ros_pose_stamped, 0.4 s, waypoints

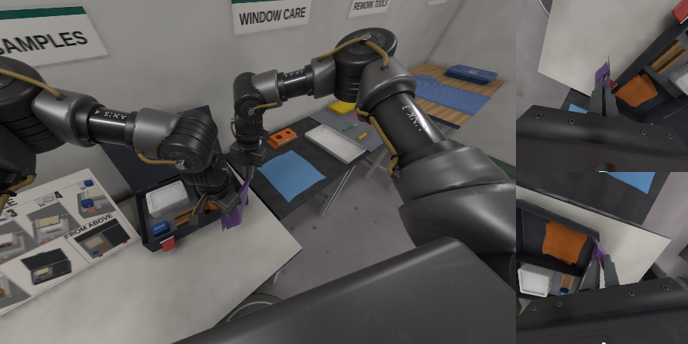R 525 -110 194, -8 6 -99, -64 -77 0, 9. L 407 -10 194, 7 -9 -99, 79 62 0, 3. Base. Head -17 48. Camera 126 -24 665, 64 -20 -75, -29 -96 0
right_pose: {position: {x: 0.5251, y: -0.1098, z: 0.1939}, orientation: {x: -0.939, y: 0.340, z: 0.048, w: 0.017}}
right_gripper: {position: 0.0093}
left_pose: {position: {x: 0.4069, y: -0.0099, z: 0.1938}, orientation: {x: 0.436, y: 0.898, z: -0.024, w: 0.048}}
left_gripper: {position: 0.0028}
base: {forward: 0.0000, left: 0.0000, turn_left: 0.000}
head: {pan: -0.298, tilt: 0.841}

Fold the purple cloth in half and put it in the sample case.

right_pose: {position: {x: 0.5251, y: -0.1096, z: 0.1941}, orientation: {x: -0.939, y: 0.340, z: 0.047, w: 0.016}}
right_gripper: {position: 0.0044}
left_pose: {position: {x: 0.4072, y: -0.0098, z: 0.1935}, orientation: {x: 0.436, y: 0.898, z: -0.024, w: 0.048}}
left_gripper: {position: 0.0043}
base: {forward: 0.0052, left: -0.0002, turn_left: -0.104}
head: {pan: -0.296, tilt: 0.841}
